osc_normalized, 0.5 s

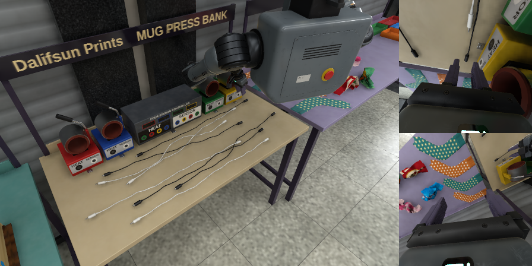R 541 -375 1343, 0 0 -100, 0 100 0, 94. L 482 -46 911, 13 -33 -93, 93 37 0, 30. Base. Camera -694 587 1730, 71 -22 -66, -30 -95 0

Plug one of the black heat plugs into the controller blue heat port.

[0.000, 0.000, 0.000, 0.000, 0.000, 0.000, -1.00, 0.067, -0.117, -0.016, 0.001, 0.004, -0.042, 0.36, 0.000, 0.000, 0.000]
